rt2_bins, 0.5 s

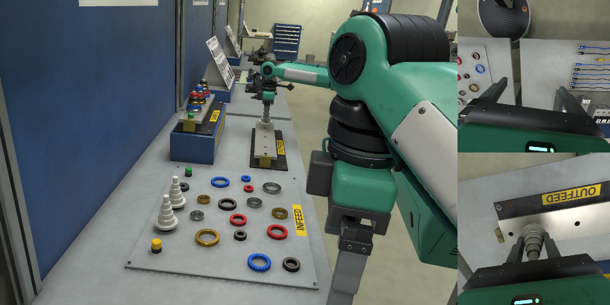R 532 -733 88, -1 0 -100, -16 99 0, 41. L 320 386 294, 0 -1 -100, 0 100 -1, 110. Camera 380 703 537, 19 -90 -40, -97 -24 7

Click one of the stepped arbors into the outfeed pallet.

0 128 129 126 128 128 128 183 128 128 128 128 128 128 0
